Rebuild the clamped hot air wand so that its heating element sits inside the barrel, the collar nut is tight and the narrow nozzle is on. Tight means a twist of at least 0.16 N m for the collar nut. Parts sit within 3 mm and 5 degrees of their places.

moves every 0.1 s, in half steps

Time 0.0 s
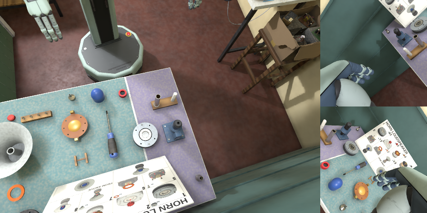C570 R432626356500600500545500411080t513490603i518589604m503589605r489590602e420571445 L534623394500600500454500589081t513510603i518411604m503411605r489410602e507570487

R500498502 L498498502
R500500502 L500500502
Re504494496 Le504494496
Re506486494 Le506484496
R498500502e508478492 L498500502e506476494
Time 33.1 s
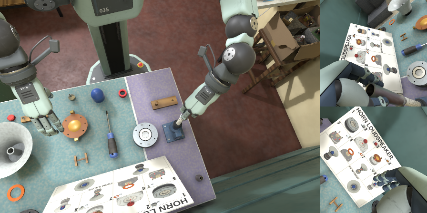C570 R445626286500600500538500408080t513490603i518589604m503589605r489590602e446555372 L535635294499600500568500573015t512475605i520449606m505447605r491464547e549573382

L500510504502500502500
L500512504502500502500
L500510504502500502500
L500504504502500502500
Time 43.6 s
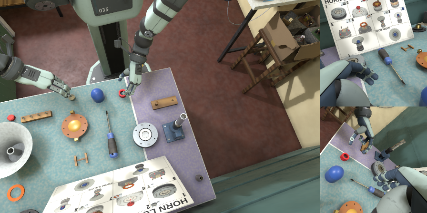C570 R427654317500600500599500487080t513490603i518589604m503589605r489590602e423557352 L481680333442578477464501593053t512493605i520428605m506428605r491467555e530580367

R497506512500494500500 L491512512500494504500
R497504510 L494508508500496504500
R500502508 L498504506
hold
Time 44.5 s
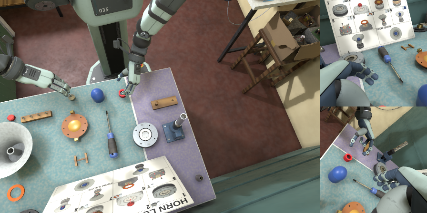C570 R426655318500600500599500489080t513490603i518589604m503589605r489590602e422557351 L479682334441577476462500593053t512493605i520428605m506428605r491467555e527583365

R502496504
R502496506e506502496 L502498504
hold
hold
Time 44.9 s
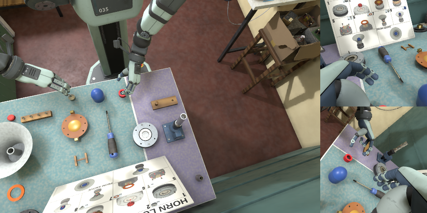C570 R426655318500600500599500489080t513490603i518589604m503589605r489590602e423557351 L480682334441577476462500593053t512493605i520428605m506428605r491467555e527582365

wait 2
Lt500502500i499497500m499504499
Lt500507501i497491501m499518492
Lt500513500i495488500m499530477
Lt501515499i495488499m500530466
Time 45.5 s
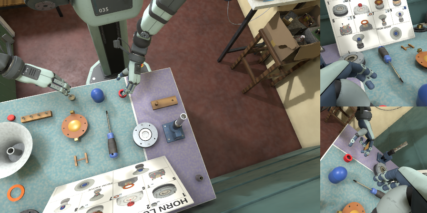C570 R426655318500600500599500489080t513490603i518589604m503589605r489590602e423557351 L480682334441577476462500593055t512499605i517420606m504445597r491467555e527582365

Lt501511498i496491498m502518466
Li497495498
Lm500501491
Lm500500497
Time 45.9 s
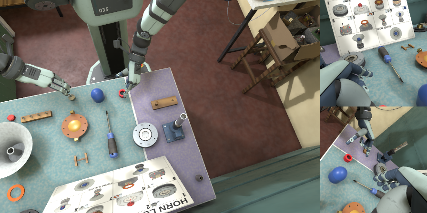C570 R426655318500600500599500489080t513490603i518589604m503589605r489590602e423557351 L480682334441577476462500593060t513510603i513414605m506463564r491467555e527582365

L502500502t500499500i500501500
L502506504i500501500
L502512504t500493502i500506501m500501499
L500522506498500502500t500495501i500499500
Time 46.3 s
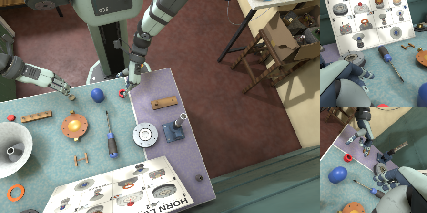C570 R426655318500600500599500489080t513490603i518589604m503589605r489590602e423557351 L480683334441577476462500593055t513508604i513419606m505463562r491467555e528584364

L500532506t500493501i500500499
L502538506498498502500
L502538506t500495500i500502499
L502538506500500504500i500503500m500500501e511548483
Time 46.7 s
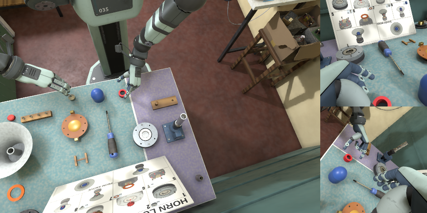C570 R426655318500600500599500489080t513490603i518589604m503589605r489590602e423557351 L480691335440576475461501592047t513501605i513420606m505464562r491467555e530593360

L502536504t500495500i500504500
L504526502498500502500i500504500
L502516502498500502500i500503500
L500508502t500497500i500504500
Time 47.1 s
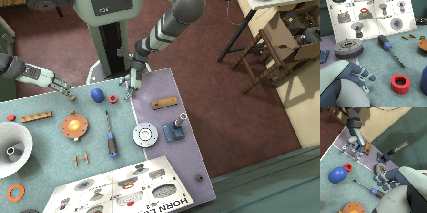C570 R426655318500600500599500489080t513490603i518589604m503589605r489590602e423557351 L480697335438574474462500592040t513497605i513425606m505464563r491467555e529600358

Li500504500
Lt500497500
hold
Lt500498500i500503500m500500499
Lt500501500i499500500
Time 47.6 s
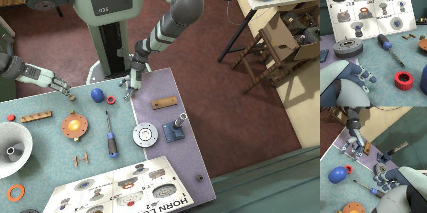C570 R426655318500600500599500489080t513490603i518589604m503589605r489590602e423557351 L480697335438574474462500592034t513493605i513430606m505464562r491467555e529601357

L500498500t500501500i500501500
L496500498500502500500t500494500i500506500r500500499
L494500496500504500500t499500500i500499500m500500501r500500501
L494498494500506500500t500499500i500501500
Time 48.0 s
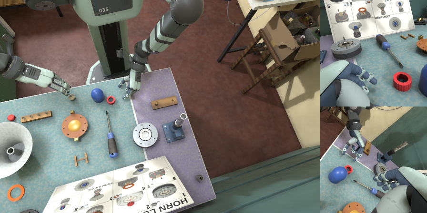C570 R426655318500600500599500489080t513490603i518589604m503589605r489590602e423557351 L479697334438574475463500593031t513491605i513432606m505464562r491467555e529601357

L494498492500508500500i500496500r500500501
L494498492500508500500
L492498492500508500500
L493498490498506500500e510502501
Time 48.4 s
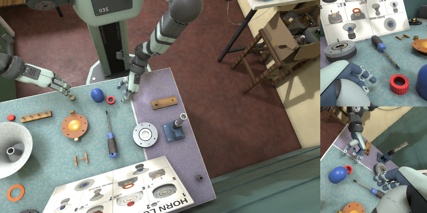C570 R426655318500600500599500489080t513490603i518589604m503589605r489590602e423557351 L478697332437574479469500595034t513492605i513429606m505464563r491467556e528599357

L492498492498506500500
L494498494500506502500e514504501
L494498494500508500500
L492498494500506500500e510504501
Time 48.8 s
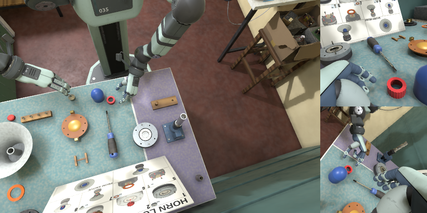C570 R426655318500600500599500489080t513490603i518589604m503589605r489590602e423557351 L476697330436574482473500596034t513492605i513429606m505464563r491467556e530600358

L492498492500506500500
L492500492
L490500493500504500500
L488500495500504500500
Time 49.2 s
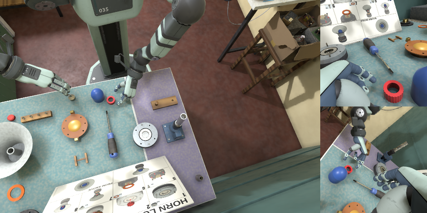C570 R426655318500600500599500489080t513490603i518589604m503589605r489590602e423557351 L474697328435574484476500597034t513492605i513429606m505464563r491467556e530600358

L490500495500504500500
L490502497
L490502499500502500500
L490504499
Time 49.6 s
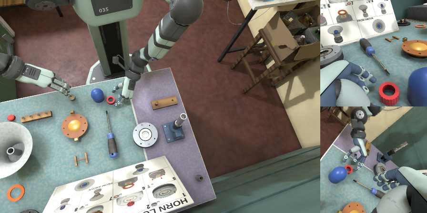C570 R426655318500600500599500489080t513490603i518589604m503589605r489590602e423557351 L472698327435574485478500598034t513492605i513429606m505464563r491467556e528601357

L490504499
L490504499
L490504499
L490504499e504512498
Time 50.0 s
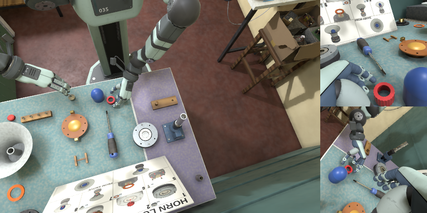C570 R426655318500600500599500489080t513490603i518589604m503589605r489590602e423557351 L469699327435574485478500598034t513492605i513429606m505464563r491467556e527602357

L492504500
L494502500e514516499
L496502502
hold
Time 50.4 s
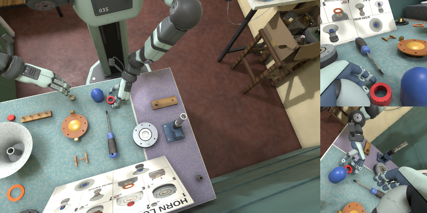C570 R426655318500600500599500489080t513490603i518589604m503589605r489590602e423557351 L468700326435574485478500598034t513492605i513429606m505464563r491467556e529604356

L500500502e508506500
hold
hold
L502500502
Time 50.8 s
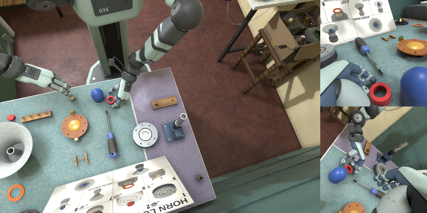C570 R426655318500600500599500489080t513490603i518589604m503589605r489590602e423557351 L468700326435574485478500598034t513492605i513429606m505464563r491467556e530605356

L502504502t500496500i500504500
hold
hold
L500498502t500496500i500505500
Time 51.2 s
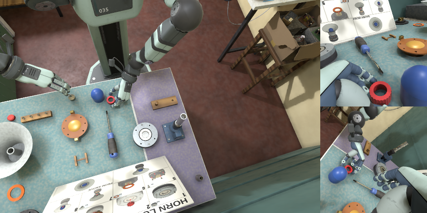C570 R426655318500600500599500489080t513490603i518589604m503589605r489590602e423557351 L468700326435574485478500598028t513489605i513433606m505464563r491467556e530606356

Lt500496500i500505500
Li500505500
Lt500496500i500506500
Lt500495500i500506500
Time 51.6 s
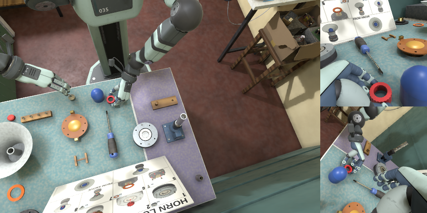C570 R426655318500600500599500489080t513490603i518589604m503589605r489590602e423557351 L468700326435574485478500598022t513485605i513438606m505464563r491467556e530606356

Li500507500
Lt500496499i501505499m500500499r500500499
Lt500489498i501511497m500500498r500500498
Lt501482496i502517495m500500497r500500497
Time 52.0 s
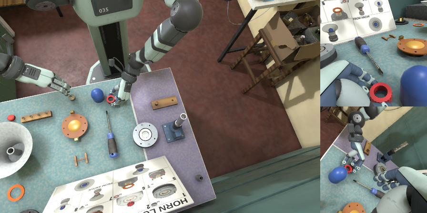C570 R426655318500600500599500489080t513490603i518589604m503589605r489590602e423557351 L468700326435574485478500598020t513484605i513441605m505464562r491466555e530606356

Lt501482496
Lt501480495i502518495m500500497r500500498
Lm500500497r500500498
Lr500500498
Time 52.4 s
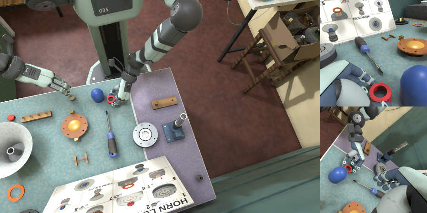C570 R426655318500600500599500489080t513490603i518589604m503589605r489590602e423557351 L468700326435574485478500598019t513483605i512441605m506464558r491466552e530606356

Lt501482496m500500497r500500498
hold
L502496502i503518495m500500497r500500498
L502494500
L502490500
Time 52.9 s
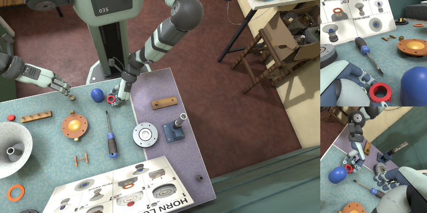C570 R426655318500600500599500489080t513490603i518589604m503589605r489590602e423557351 L468700326435574485478500598019t513483605i512441605m506464554r491466549e530605356

L502488502m500499498r500499498
L502484502
L502478502
L502474502
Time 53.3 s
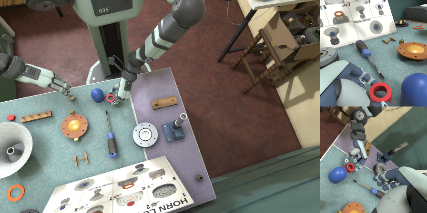C570 R426655318500600500599500489080t513490603i518589604m503589605r489590602e423557351 L468696326435574485478500598019t513483605i512441605m506463553r491465548e531602357

L502472504m500499500r500499499
L502468504498502502500
L502464504
L506460504
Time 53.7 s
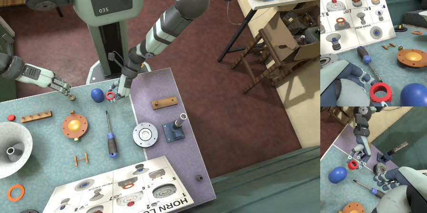C570 R426655318500600500599500489080t513490603i518589604m503589605r489590602e423557351 L469689326434574485479501598020t513483605i512441605m506462553r491465547e532597359

L508456502
L516454499
L524452493
L535454488
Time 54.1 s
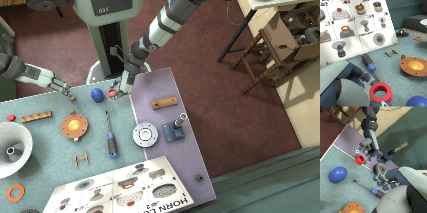C570 R426655318500600500599500489080t513490603i518589604m503589605r489590602e423557351 L472680325434574485479501598020t513483605i512441605m506462553r491465547e535588364

L541458484
L543460484
L543460486
L541460486
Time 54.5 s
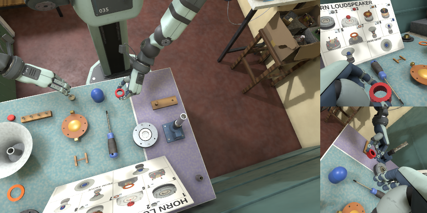C570 R426655318500600500599500489080t513490603i518589604m503589605r489590602e423557351 L481672322434574485479501598020t513483605i512441605m506462553r491465547e542581371

L541462484
L541460482
L543458482
L541458482
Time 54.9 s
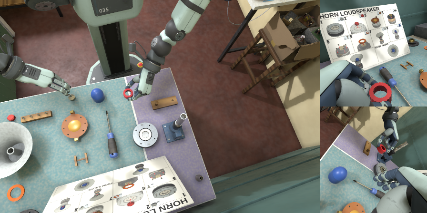C570 R426655318500600500599500489080t513490603i518589604m503589605r489590602e423557351 L490664318434574485479501598020t513483605i512441605m506462553r491465547e548575379

L541458482
L541460484
L543460482
L543460482
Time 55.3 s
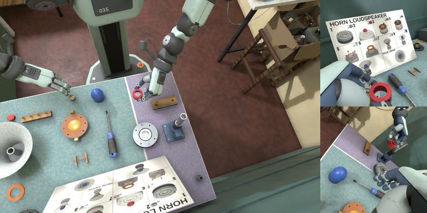C570 R426655318500600500599500489080t513490603i518589604m503589605r489590602e423557351 L499656314434574485479501598020t513483605i512441605m506462553r491465547e552572386

L541460482
L541458482
L543458484
L545464483
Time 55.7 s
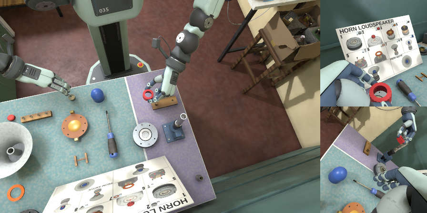C570 R426655318500600500599500489080t513490603i518589604m503589605r489590602e423557351 L508647310434574485479501598020t513483605i512441605m506462553r491465547e555570393

L545474479
L548486475
L550494473t500481496r500499500
L550498473
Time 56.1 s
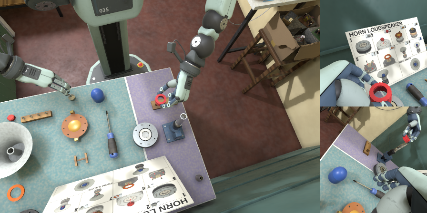C570 R427655318500600500599500489080t513490603i518589604m503589605r489590602e423557351 L518645305434574485479501598020t513483605i512441605m506462553r491464547e558571394

L546500475
L541500476
L539498478
L537496482
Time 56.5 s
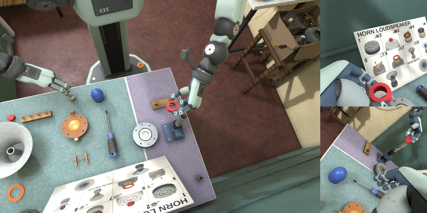C570 R427655318500600500599500489080t513490603i518589604m503589605r489590602e423557351 L527645300434574485479501598020t512483605i512441605m506462553r491464547e561575392

L533496484
L529500486
L527502486
L525500489
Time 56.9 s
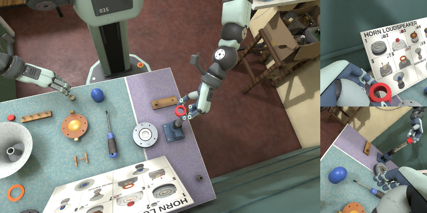C570 R427655318500600500599500489080t513490603i518589604m503589605r489590602e423557351 L533645296434574485479500598019t512483605i512441605m506462553r491464547e563577391

L520500493
L514498495
L508498494
L504500496
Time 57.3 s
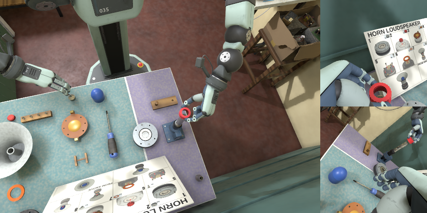C570 R427655319500600500599500489080t513490603i518589604m503589605r489590602e423557351 L536645295434574485479501598019t512483605i512441605m506462553r491464547e563579390

L502500498
L502498500
hold
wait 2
L498500502t502482495
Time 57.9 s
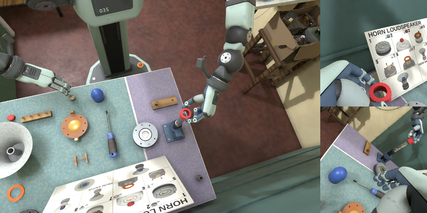C570 R427655319500600500599500489080t513490603i518589604m503589605r489590602e423557351 L536645294434574485479501598019t512483605i512441605m506462553r491464547e563579390

L498502500502500498500
L498506500
L498508502502500498500
L498510502
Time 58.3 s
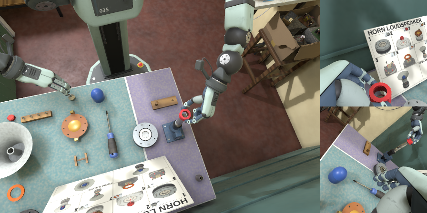C570 R427655318500600500599500489080t513490603i518589604m503589605r489590602e423557351 L536647294435575486479499598019t512483604i512441605m506462553r491464547e563579389

L500510502502500500500
L500510502
L500510502
L498510502
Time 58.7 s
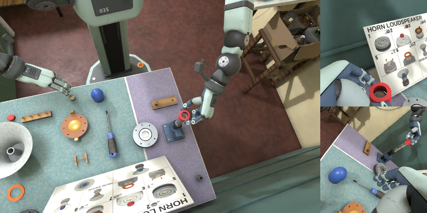C570 R427655318500600500599500489080t513490603i518589604m503589605r489590602e423557351 L536649294435575487479498598019t512483604i512441605m506462553r491464547e563580388

L498508502
L500506504
L500506504
hold
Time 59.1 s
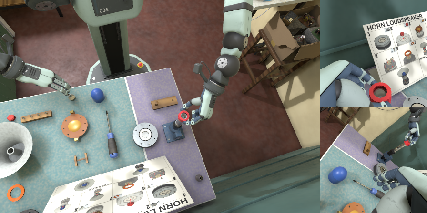C570 R427655319500600500599500489080t513490603i518589604m503589605r489590602e423557351 L536651294435575487479499598019t512483604i512441605m506462553r491464547e563581387

L500500502
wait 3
L500500502
L500502502
L500504502
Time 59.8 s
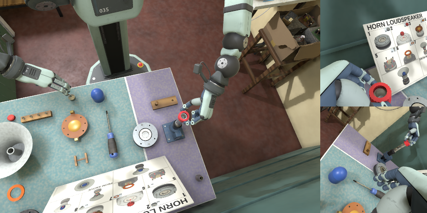C570 R427655319500600500599500489080t513490603i518589604m503589605r489590602e423557351 L536651294435575487479499598019t512483604i512441605m506462553r491464547e563582387

hold
L498504502
L498504504
L498506504
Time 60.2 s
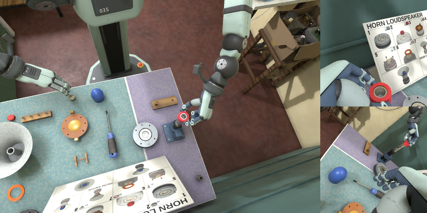C570 R427655318500600500599500489080t513490603i518589604m503589605r489590602e423557351 L536652294435575487479499598019t512483604i512441605m506462553r491464547e563582387

L498504502
L500506502
L500508500
L502510502
